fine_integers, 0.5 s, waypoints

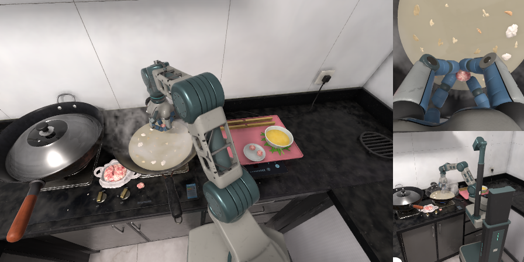R 561 332 162, -1 0 -100, 77 64 -1, 25, tips 0 -10 154, 14 0 156, 0 34 156, -17 0 155. Base. Head 2 49. Camera 18 166 756, 66 2 -75, 3 -100 0
56071,33181,16215,-13222,-28399,124,2508,0,-980,15421,1426,0,15557,0,3428,15554,-1725,0,15524,0,0,0,303,8488

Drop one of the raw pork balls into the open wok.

56114,33735,10688,-13242,-28484,51,1022,0,-913,15385,646,0,15162,0,2915,15455,-978,0,15254,27,0,9,321,8484
